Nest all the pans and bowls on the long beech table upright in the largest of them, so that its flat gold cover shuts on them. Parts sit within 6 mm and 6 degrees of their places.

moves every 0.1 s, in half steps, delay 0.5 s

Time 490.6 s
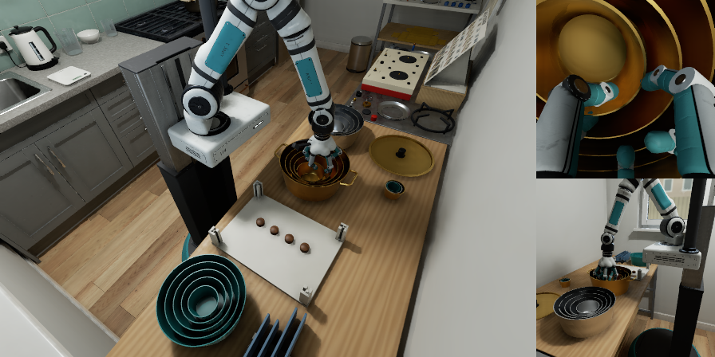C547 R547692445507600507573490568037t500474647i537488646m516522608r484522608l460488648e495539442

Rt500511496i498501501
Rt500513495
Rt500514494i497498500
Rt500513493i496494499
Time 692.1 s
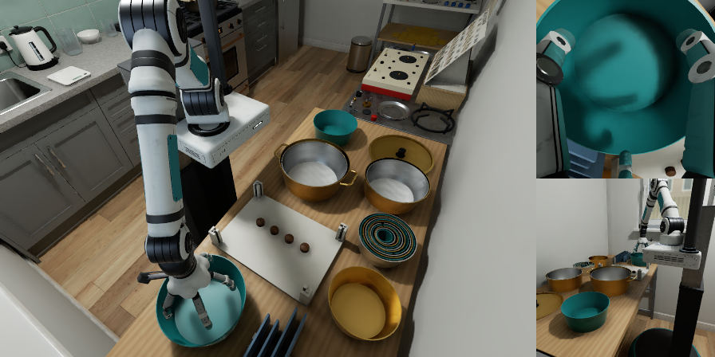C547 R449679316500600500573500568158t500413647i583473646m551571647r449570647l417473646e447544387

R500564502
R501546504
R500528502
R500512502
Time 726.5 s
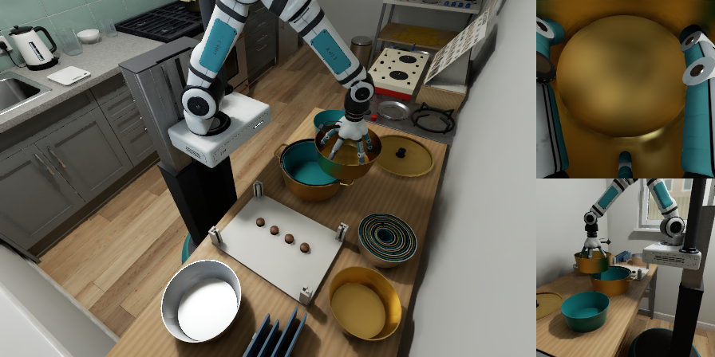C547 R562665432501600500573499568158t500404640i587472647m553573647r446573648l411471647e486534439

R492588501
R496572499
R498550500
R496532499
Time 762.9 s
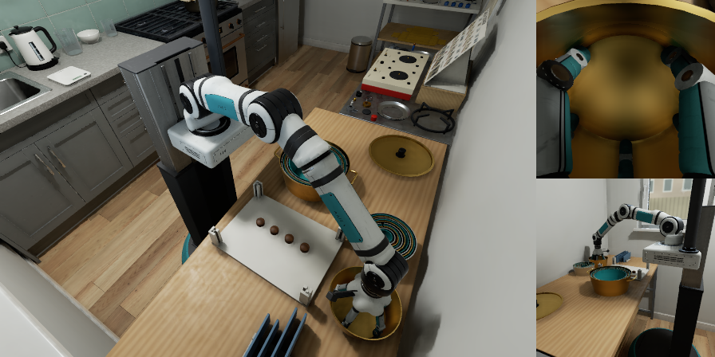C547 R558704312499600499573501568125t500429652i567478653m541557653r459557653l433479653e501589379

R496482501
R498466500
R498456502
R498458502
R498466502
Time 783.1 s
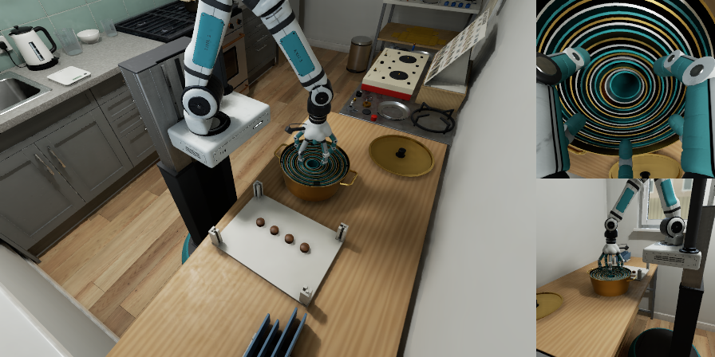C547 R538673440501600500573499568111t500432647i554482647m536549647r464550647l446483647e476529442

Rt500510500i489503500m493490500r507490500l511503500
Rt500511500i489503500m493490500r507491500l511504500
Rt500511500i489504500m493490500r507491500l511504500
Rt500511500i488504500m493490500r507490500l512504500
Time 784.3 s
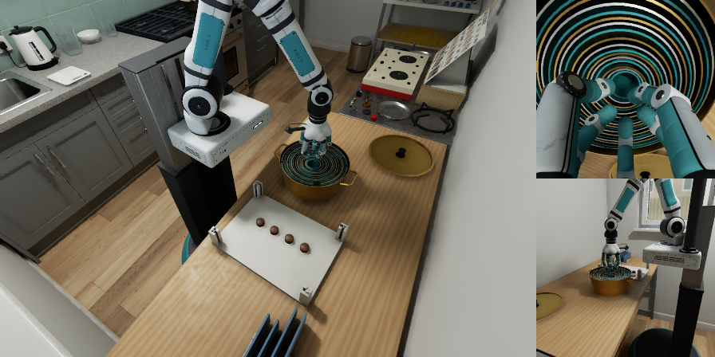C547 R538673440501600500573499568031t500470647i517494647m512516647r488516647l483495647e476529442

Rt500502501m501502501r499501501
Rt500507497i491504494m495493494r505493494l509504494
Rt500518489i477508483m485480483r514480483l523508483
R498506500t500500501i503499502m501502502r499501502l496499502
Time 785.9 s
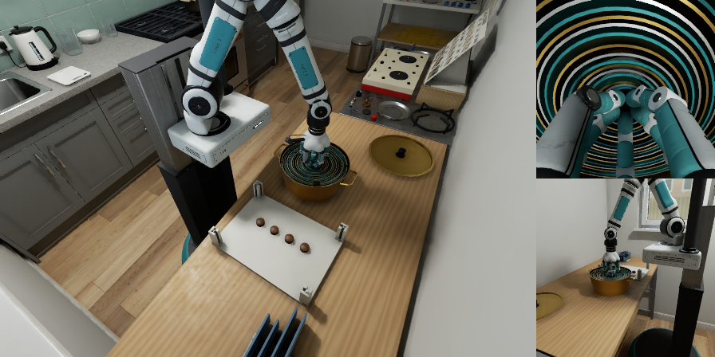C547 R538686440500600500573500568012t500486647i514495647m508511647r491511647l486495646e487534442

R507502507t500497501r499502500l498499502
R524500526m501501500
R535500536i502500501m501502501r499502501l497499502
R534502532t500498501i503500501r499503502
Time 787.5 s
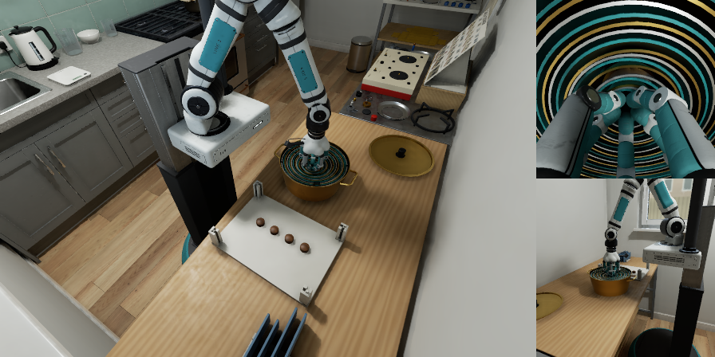C547 R538686437500600500573500568012t500486646i513496646m508512646r492512646l487496646e488535440

R498476500
R498458500t500498501i504498502
R496444499t500501500i499500500m500499500r500499500l501500500
R496446499i498500499m498498499r502498499l503501499
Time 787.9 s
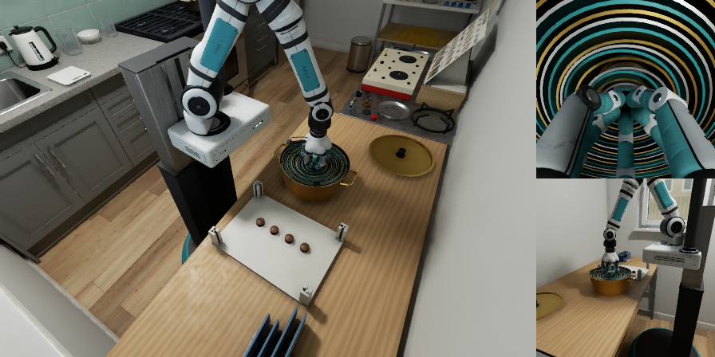C547 R539686438500600500573500568012t500486646i513496646m508512646r492512646l487496646e489535441

R498460500
R498478500i498500499r501498499l502501499
R498490500
hold
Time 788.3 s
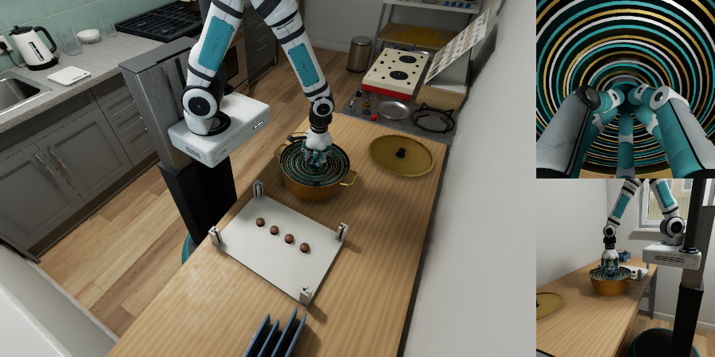C547 R540680439500600500573500568018t500484647i517495648m511514648r490514648l483494648e485533441

hold
R498488500
R498480500
R498484500
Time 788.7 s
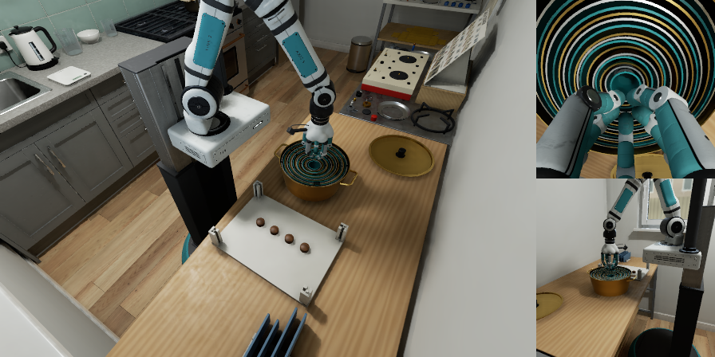C547 R540673439500600500573500568014t500485647i515495647m509513647r491512647l486495647e477530442

hold
hold
hold
B499506500
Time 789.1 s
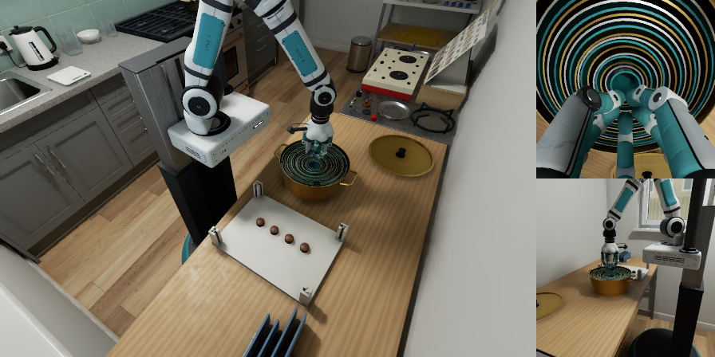C547 R540672439500600500573500568014t500485647i514495647m509513647r491512647l486495647e476530442

B497516500
R500498502 B496528500
B494538500
B493544500
B492548500
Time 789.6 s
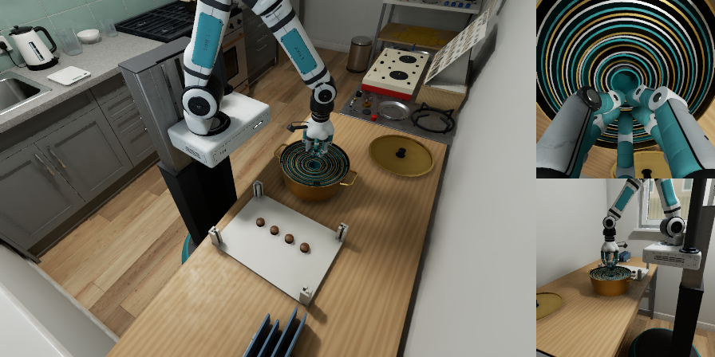C547 R540670439500600500573500568014t500485647i514495647m509513647r491512647l486495647e475529442

B492549500
B492546500
B494540500
B495533500
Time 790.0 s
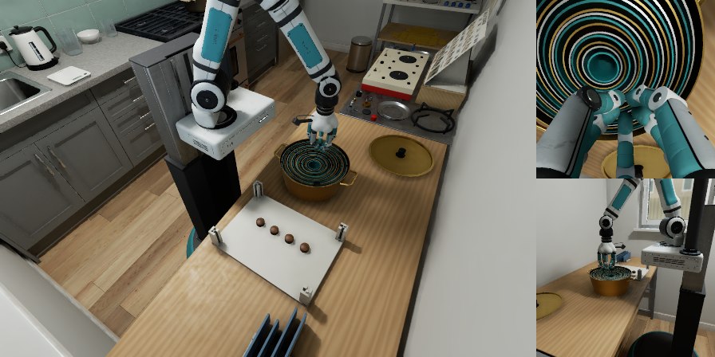C547 R546670450500600500573500568014t500485647i514495647m509513647r491512647l486495647e480529451

B496523500
B498511500
hold
hold
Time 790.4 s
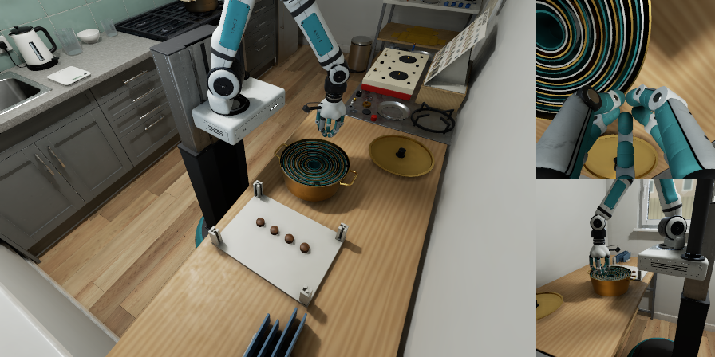C547 R556670469500600500573500569014t500485647i514495647m509513647r491512647l486495647e490529470

hold
hold
hold
hold
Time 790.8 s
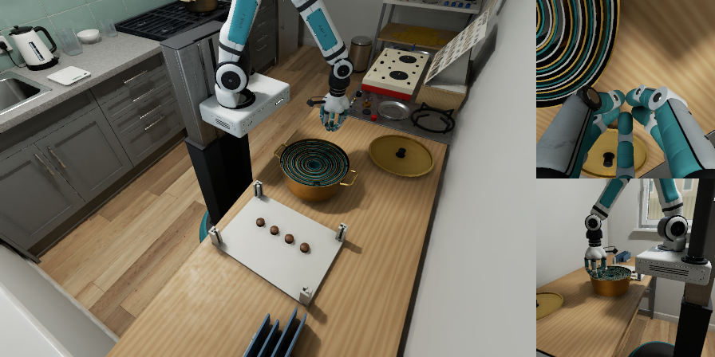C547 R560670476500600500573500568014t500485647i514495647m509513647r491512647l486495647e495529479

hold
R523498497
R551498496t500497500i503499500m502502500r498503500l497499500
R576500494t500493500i507498500m504505500r496506500l493498500
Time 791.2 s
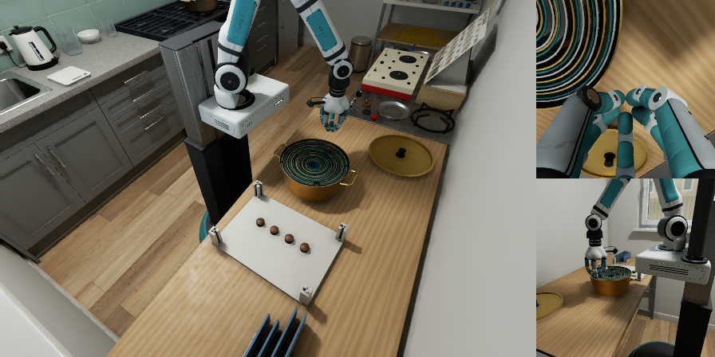C547 R560670475500600500573500568014t500485647i514495647m509513647r491512647l486495647e495529479

R590500494t500490500i510497500m506508500r494508500l490497500
R598498493t500489500i511497500m507509500r493509500l489497500
R603498492m505507500r495507500l491497500
R603498492
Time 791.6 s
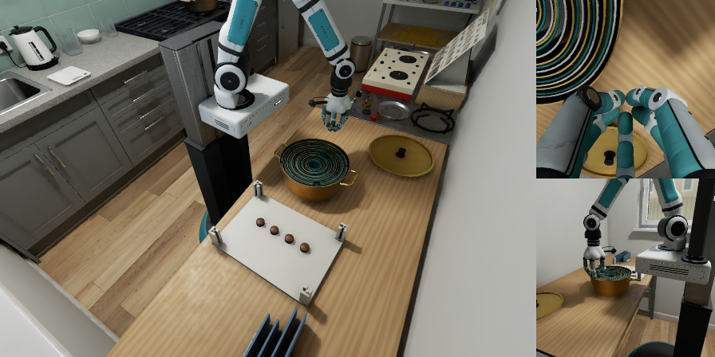C547 R563670475500600500573500568014t500485647i514495647m509512647r491512647l486495647e496529479

R601498491
R600496493m501501500
R600496493
R600498493
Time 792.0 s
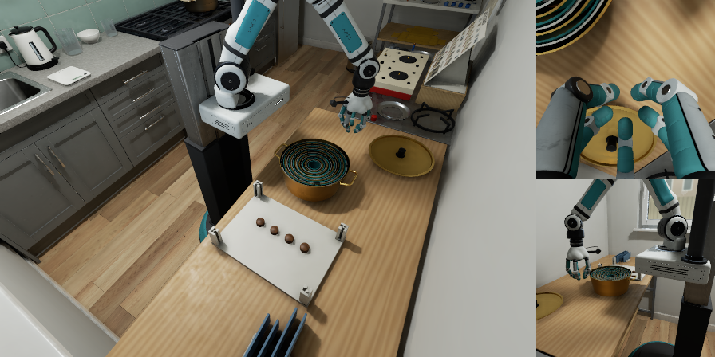C547 R584670474499600500573501568035t500474647i524492647m515520647r485520647l476492647e509535478

R603500492
R603500492
R598506493
R584532495
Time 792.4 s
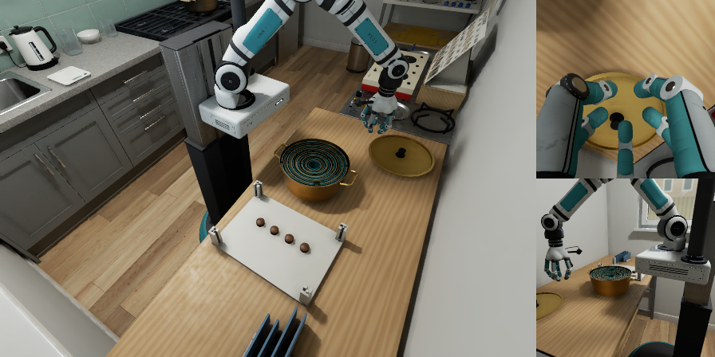C547 R607670473499600500573501568041t500472647i527491647m517523647r483523647l472491647e523545477

R565558496
R537574498
R512574498
R500558500
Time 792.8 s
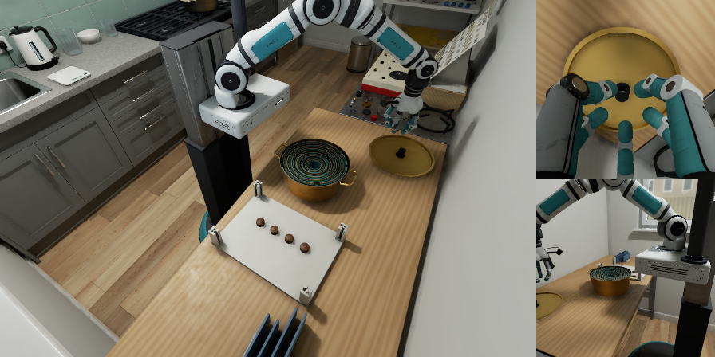C547 R629671471499600500573501568041t500472647i527491647m517523647r483523647l472491647e537560476

R496538499
R496520499
R496504499500500498500
hold
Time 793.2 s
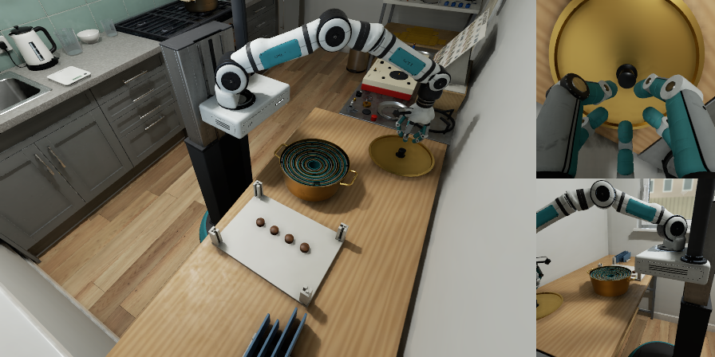C547 R641684471499600500573501568041t500472647i527491647m517523647r483523647l472491647e548579476

hold
R498498500
hold
R498508502
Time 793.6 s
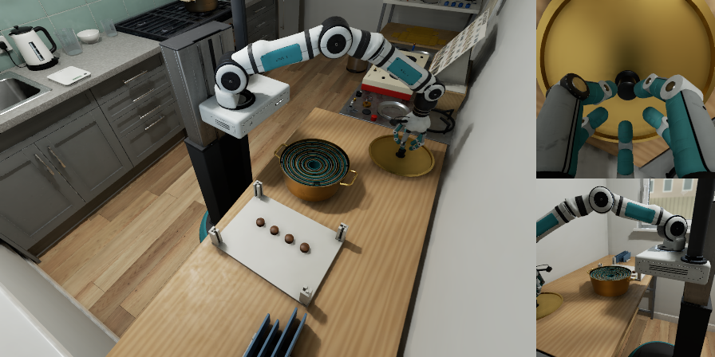C547 R642692471500600500573500568041t500472647i527491647m517523647r483523647l472491647e550584476

R495524503
R493536503
R495538503
R496534501
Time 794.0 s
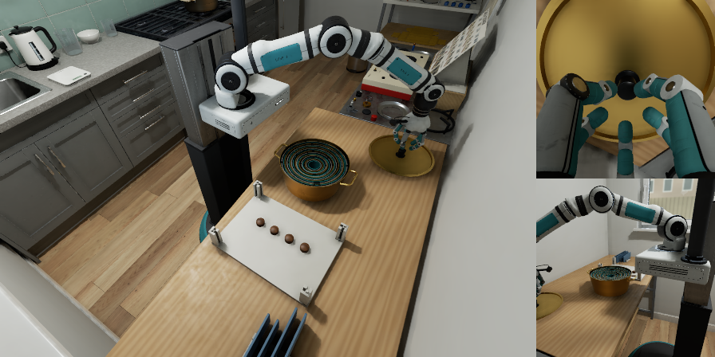C547 R642692471500600500573500568041t500472647i527491647m517523647r483523647l472491647e549584476

R496530501
R498520500
hold
hold
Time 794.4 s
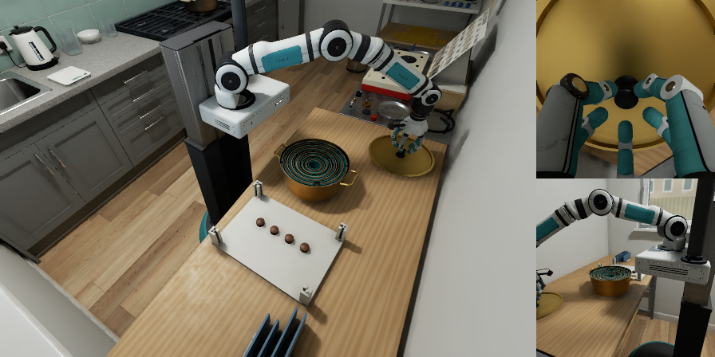C547 R641698471500600500573500568041t500472647i527491647m517523647r483523647l472491647e550587476

hold
hold
Rt500503500i498501500m499498500r501499500l502501500
Rt500506500i494502500m497496500r503496500l505502500
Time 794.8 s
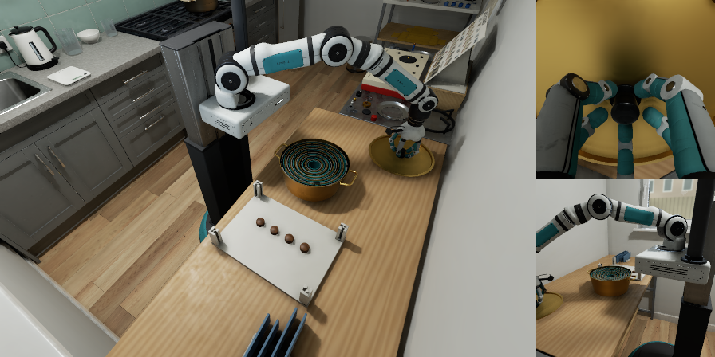C547 R641704472500600500573500568041t500472647i527491647m517523647r483523647l472491647e552591476

Rt500509500i491503500m495493500r505493500l508503500
Rt500511500i489503500m493491500r507491500l510503500
Rt500506500i494502500m493491500r507491500l511503500
Rt500500499i499500499m496495499r502498499l506502499
Rt500509495i489503494m494492494r506492494l508503495
Rt500520489i475508484m485480484r514480484l522508485
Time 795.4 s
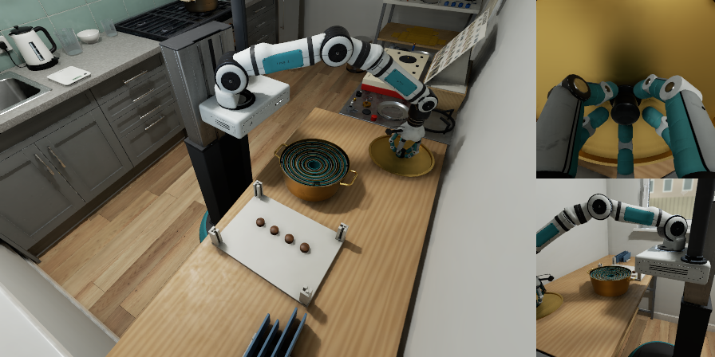C547 R641704472500600500573500568038t500474647i525492647m516522647r484522647l474491647e552591476

Rt500528483i465512474m479472474r521472475l532511475
Rt500531479i461513468m476468468r524468469l537512469
Rm476467467r524467468
Rt500529480m477467468
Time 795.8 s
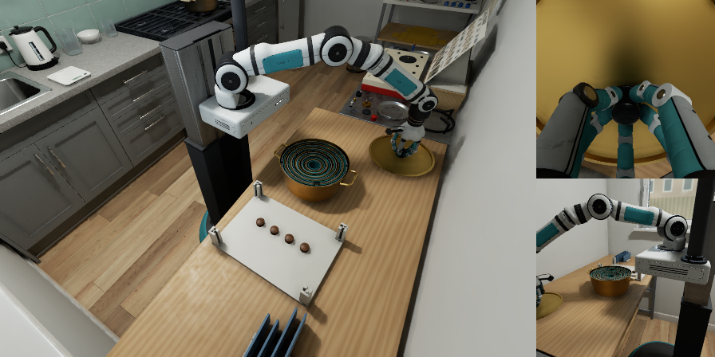C547 R641703472500600500573500568025t500480648i520494648m512516649r488517649l481494648e551591476

Ri463511469l536511470
hold
Ri463511470r524468469
hold
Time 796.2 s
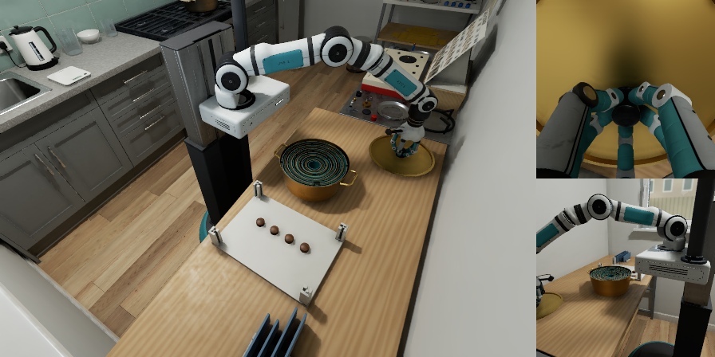C547 R641704472500600500573500568021t500483647i517495646m511516647r488516647l482495646e552591476

Rt500528481m478467469l536511471
hold
R496494499
hold
R498494500
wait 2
R496486501i464510471l535512471
R496476499
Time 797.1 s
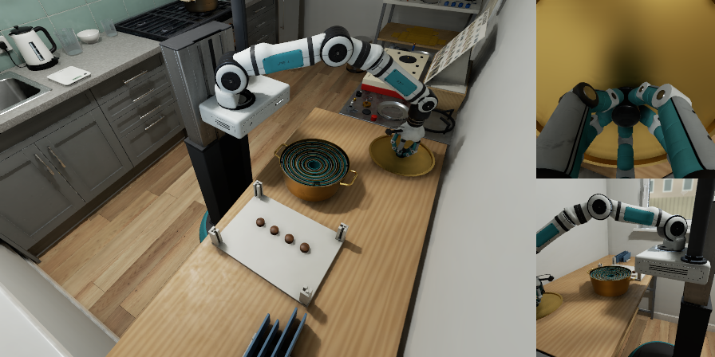C547 R641704472500600500573500568021t500483647i517495646m511516647r488516647l482494646e551591476

R498466500
R496462499
R498462500
R496472499
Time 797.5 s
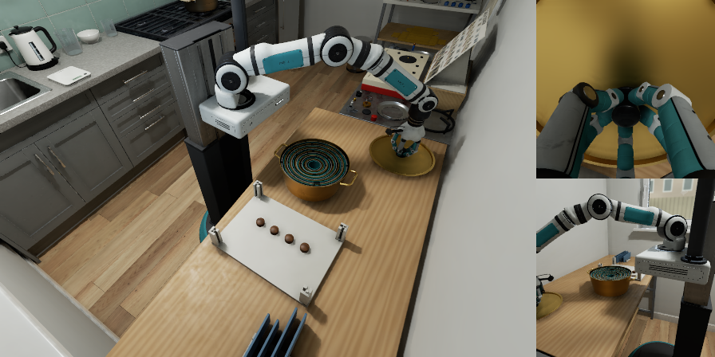C547 R641703472500600500573500568021t500483647i517495646m511516647r488516647l482494646e552591476

R498484500
hold
hold
hold
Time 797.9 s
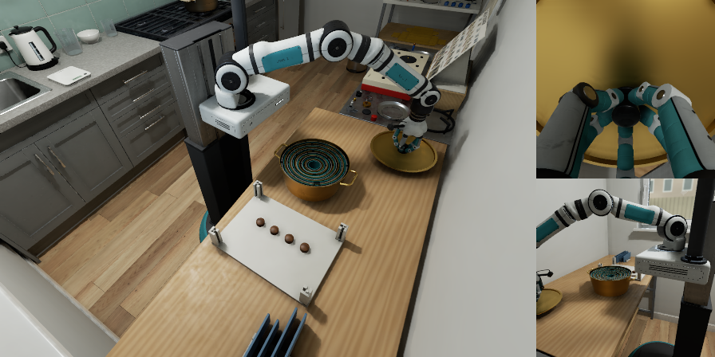C547 R641697472500600500573500568021t500483647i517495646m511516647r488516647l482495646e550587476

hold
hold
R496496499
hold
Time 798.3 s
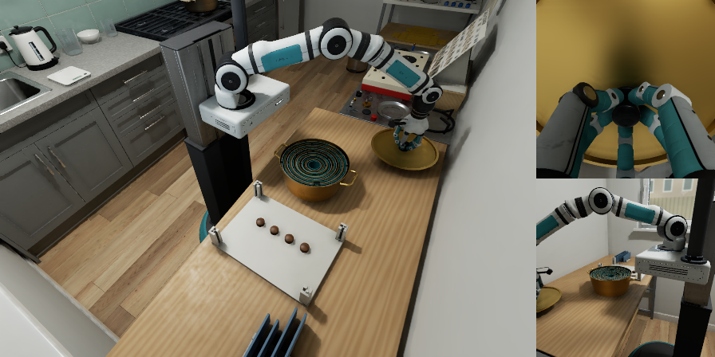C547 R641695472500600500573500568021t500483647i517495646m511516647r488516647l482495646e550585476

R496496499
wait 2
R496474499
R496450499
R498424500
R492410499
R473408492
R448422484m479467468
R421452475
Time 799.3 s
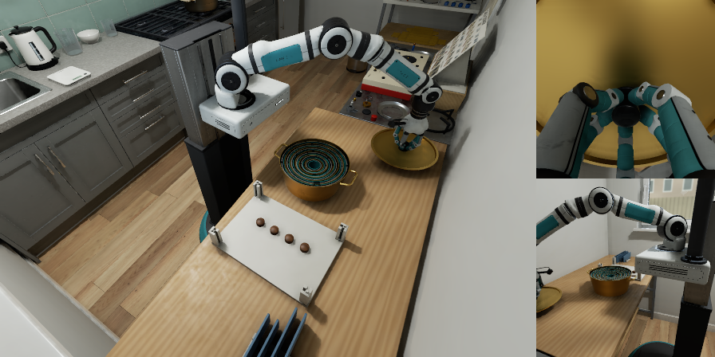C547 R641693472500600500573500568021t500483647i517495646m511516647r488516647l482495646e549584476

R405478471
R398494468
R398496468
R398496468
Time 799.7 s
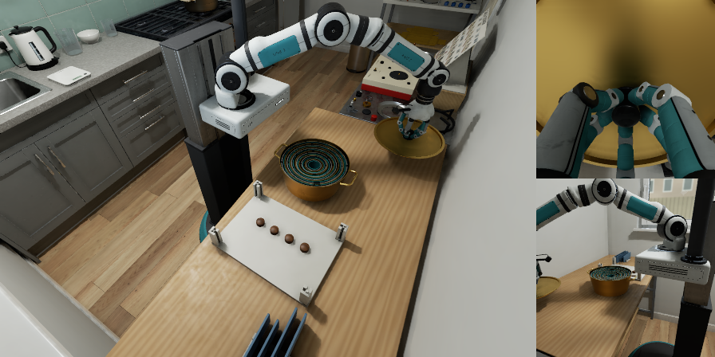C547 R639676471500600500573500568021t500483647i517495646m511516647r488516647l482495646e545573476

R398496468
R396496467
R398496468
R398496468
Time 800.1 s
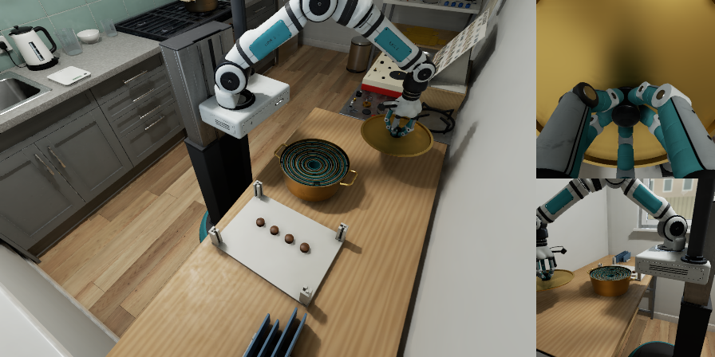C547 R621670465501600500573499568021t500483647i517495646m511515647r489516647l482495646e533555473

R398498468
R398498468
R398496468
R397496470
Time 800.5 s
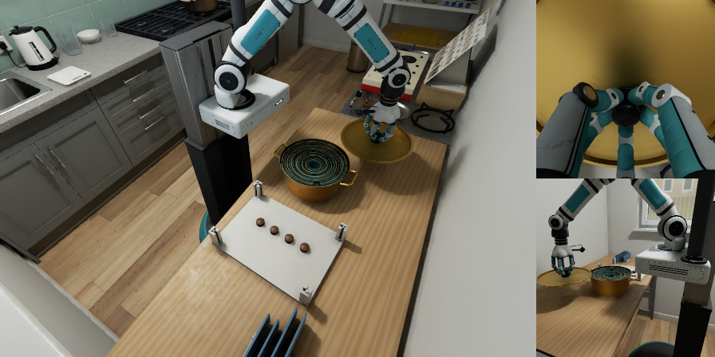C547 R599670458501600500573499568021t500483647i517495646m511515647r489516647l482495646e520543471

R397496470i464512471m478467468l536511470
R400498468
R402498468
R409500472
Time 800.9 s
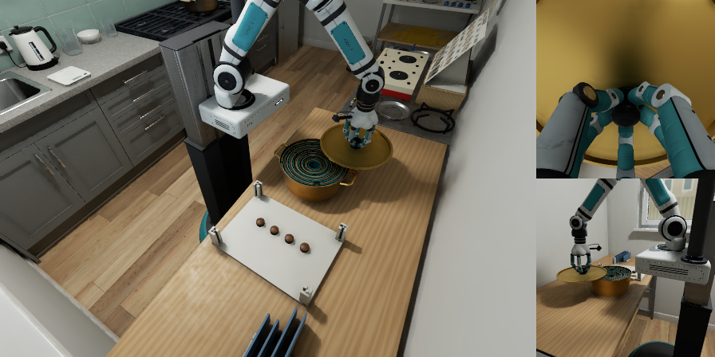C547 R577671450501600500573499568021t500483647i517495646m511515647r489516646l482495646e507535469

R423502476
R450512484
R475520492
R490516498
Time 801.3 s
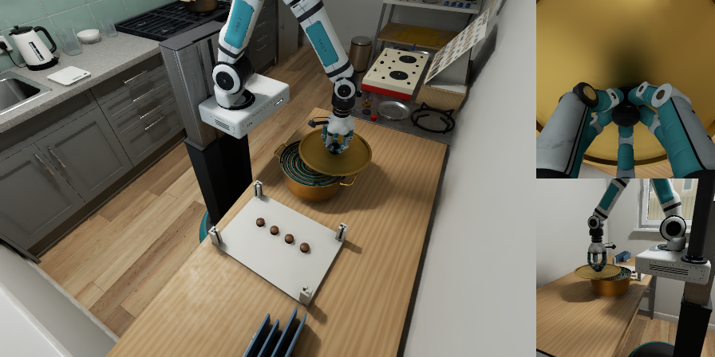C547 R556670443501600500573499568021t500483647i517495646m511515647r489516646l482495646e495530468

hold
hold
hold
R498504498
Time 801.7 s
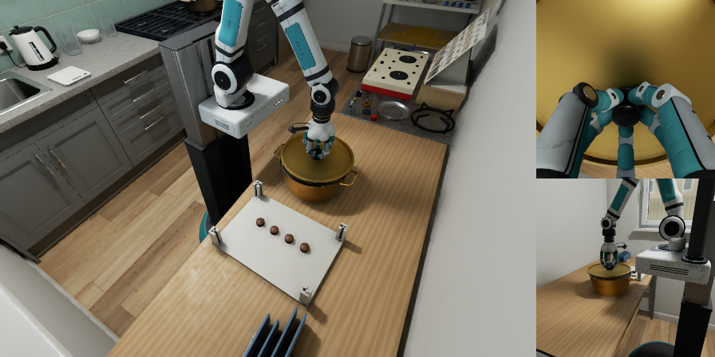C547 R540672438501600500573499568021t500483647i517495646m511515646r489516646l482495646e487527468

R498512498
R498514500
R498512500
R498506500
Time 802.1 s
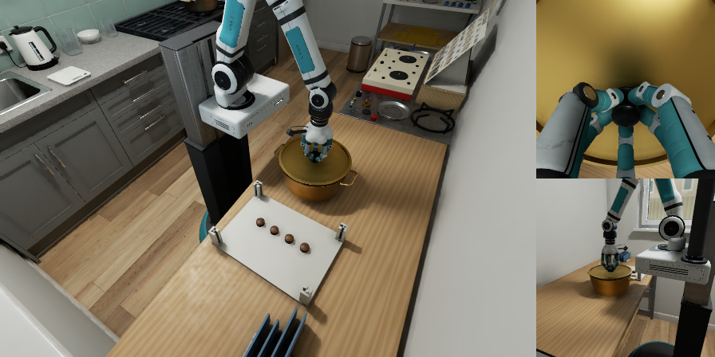C547 R539674438500600500573500568021t500483647i517495646m511515646r489516646l482495646e489528467

hold
hold
Rt500522487i472509481m482474478r518474479l529509480
Rt500508496i489503495m493490494r507490494l511503495
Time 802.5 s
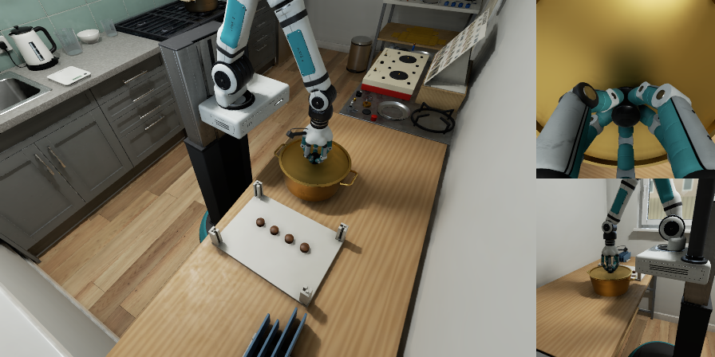C547 R539677438500600500573500568021t500483647i517495646m511515646r489516646l482495646e491529466

Rt500499500i500500501m500500501r500500501l500500501
R496500499i501500500m501500500r500501500l499500500
Rt500500499m500500499
Rt500500499i500500499m500500499r500500499l500500499
Rt500498499i502499499m501502499r499501499l498499499
Rt500493500i506498499m503505499r496505499l494498499
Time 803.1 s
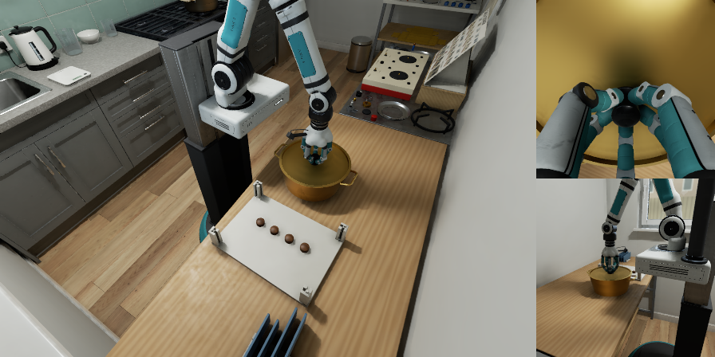C547 R539678438500600500573500568022t500482647i517495647m511515647r489516647l482494646e492529465

Rt500489500i510497499m506509499r493508499l489496499
Rt500489500i511496500m506509500r493509499l489496500
Rm504506500r496505500l493497500
Rl497499501
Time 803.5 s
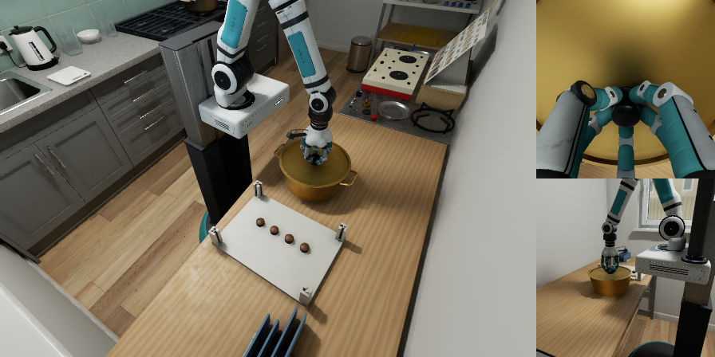C547 R539678438500600500573500568026t500480647i519494647m513517647r488518647l480494647e492529465

R498496500
R498478500
R498458500
R498436500
